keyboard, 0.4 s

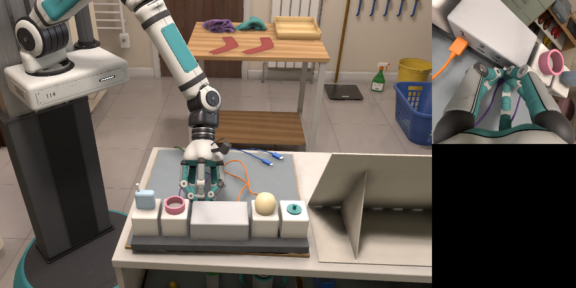R -38 647 779, -2 73 -68, -94 21 26, 10, tips 0 -12 143, 8 -3 142, 6 9 142, -4 16 145, -13 -10 144. Base. Camera 1560, 0 53 85, 100 0 0

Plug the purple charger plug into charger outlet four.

> s1 x10
